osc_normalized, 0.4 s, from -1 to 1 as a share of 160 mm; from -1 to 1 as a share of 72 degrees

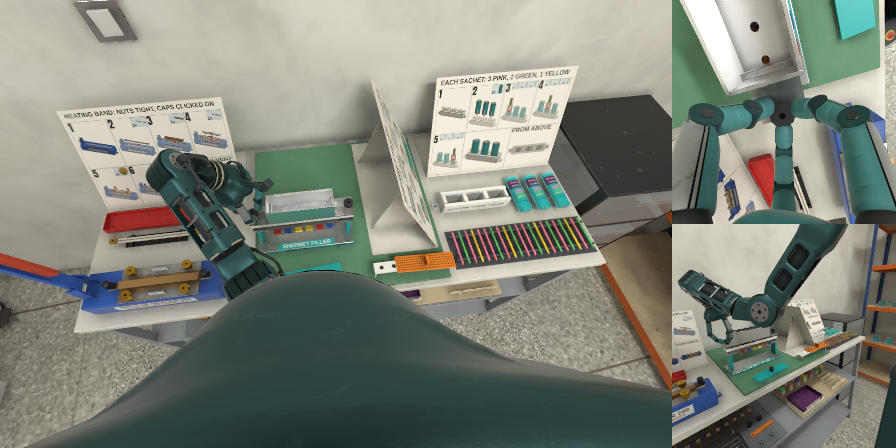R 500 157 163, -6 -16 -99, -69 72 -8, 18, tips 0 -20 150, 14 8 150, -14 8 149. Base. Head -7 62. Camera 93 -7 824, 47 -6 -88, -12 -99 0

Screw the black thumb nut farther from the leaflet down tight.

[-0.004, -0.001, 0.003, 0.008, -0.003, 0.393, 0.70, 0.000, -0.029, 0.010, 0.035, 0.026, 0.016, -0.034, 0.022, 0.015, 0.000, 0.000, 0.000, 0.000, 0.000]
